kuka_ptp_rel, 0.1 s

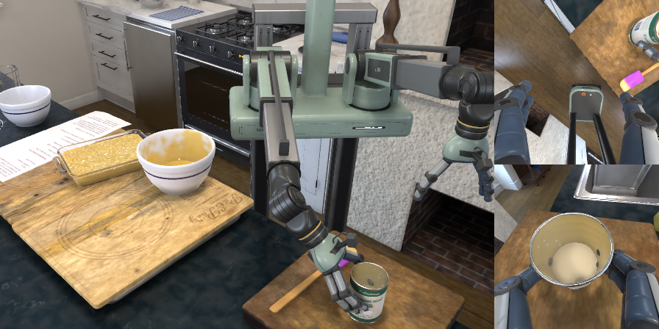R joints 2 85 248 46 -64 17, 813 -38 75, 40 63 -66, 85 -53 0, 66, tips 0 -45 146, 12 38 146, -12 37 147. L joints 0 106 238 0 -106 90, 683 170 231, 0 0 -100, 0 -100 0, 126, tips 0 75 145, 12 -74 147, -12 -74 147. Torso joints 714. Camera 1475 -315 805, -85 4 -52, 5 100 0

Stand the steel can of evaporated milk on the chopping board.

R: PTP_REL {A1 0.02, A2 0.05, A3 -0.6, A4 -0.01, A5 -0.05, A6 0.04}
R: GRIP(51.4)
R: SET_thumb({thumb_x 0.0, thumb_y -11.0, thumb_z 2.0})
R: SET_index({index_x 0.0, index_y 8.0, index_z 2.0})
R: SET_middle({middle_x 0.0, middle_y 9.0, middle_z 2.0})
